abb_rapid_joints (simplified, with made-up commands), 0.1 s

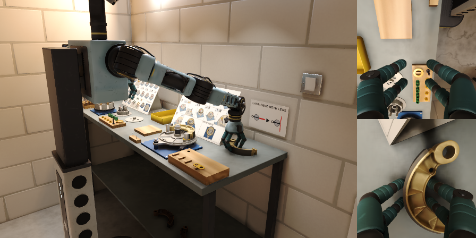R joints 65 22 -80 41 74 -73 34, 594 -245 22, 0 0 -100, 97 -26 0, 33, tips 19 -26 131, 19 24 131, -19 24 132, -19 -26 132. L joints 82 99 -89 140 -95 85 -137, 303 335 200, 0 0 -100, -100 -3 0, 32, tips 19 24 131, 19 -24 131, -19 -24 131, -19 23 131. Torso joints 811. Base. Camera -319 -1090 527, 55 79 -29, 82 -57 0
T_ROB_R: MoveAbsJ [64.8,22.0,-79.9,40.7,74.1,-72.6,34.3], v10, fine, tool0;
T_ROB_R: g_MoveTo 33.4;
T_ROB_R: Set_thumb [18.7,-25.8,131.0];
T_ROB_R: Set_index [18.6,23.9,131.2];
T_ROB_R: Set_middle [-18.6,24.0,131.6];
T_ROB_R: Set_ring [-18.6,-25.7,131.7];
T_ROB_L: MoveAbsJ [82.1,99.2,-89.2,140.1,-94.6,84.8,-137.4], v10, fine, tool0;
T_ROB_L: g_MoveTo 31.7;
T_ROB_L: Set_thumb [18.9,23.8,131.2];
T_ROB_L: Set_index [18.6,-24.1,131.4];
T_ROB_L: Set_middle [-18.6,-23.6,130.7];
T_ROB_L: Set_ring [-18.6,23.4,131.0];
Set_torso [811.4];
Set_base [0.0,0.0,0.0];

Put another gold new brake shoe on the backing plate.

T_ROB_R: MoveAbsJ [64.8,22.0,-79.9,40.8,74.1,-72.6,34.3], v10, fine, tool0;
T_ROB_R: g_MoveTo 14.4;
T_ROB_R: Set_thumb [18.7,-7.5,124.9];
T_ROB_R: Set_index [18.6,-2.0,120.9];
T_ROB_R: Set_middle [-18.6,-1.8,120.3];
T_ROB_R: Set_ring [-18.6,2.5,120.4];
T_ROB_L: Set_thumb [18.4,24.4,131.1];
T_ROB_L: Set_index [18.6,-24.0,131.4];
T_ROB_L: Set_middle [-18.6,-24.2,130.8];
T_ROB_L: Set_ring [-18.6,23.9,131.1];
Set_base [-0.1,-0.2,0.0];
